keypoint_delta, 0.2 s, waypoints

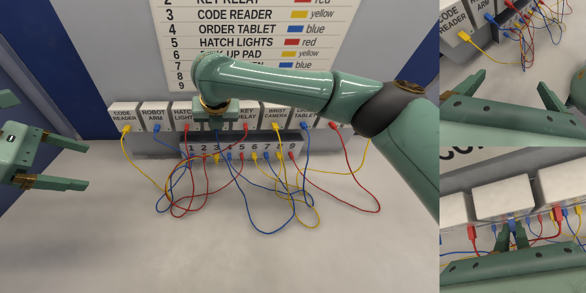R -11 301 398, -1 89 46, 100 0 2, 14. L -303 277 229, 56 76 32, 49 0 -87, 110. Base. Head -3 44. Camera 497, 0 70 72, 100 0 0

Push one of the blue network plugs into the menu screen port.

R500501506514499503486499502 L500500501500500500500501500 B500500500
